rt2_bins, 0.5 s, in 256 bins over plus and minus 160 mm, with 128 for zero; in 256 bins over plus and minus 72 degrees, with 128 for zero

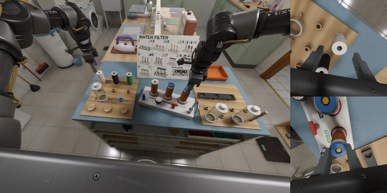R 510 -194 1043, 0 0 -100, 97 -25 0, 32. L 654 377 1032, 0 0 -100, 94 35 0, 66. Camera 124 6 1464, 59 5 -80, 9 -100 0

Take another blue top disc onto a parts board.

0 129 126 145 128 128 128 255 128 128 128 128 128 128 103
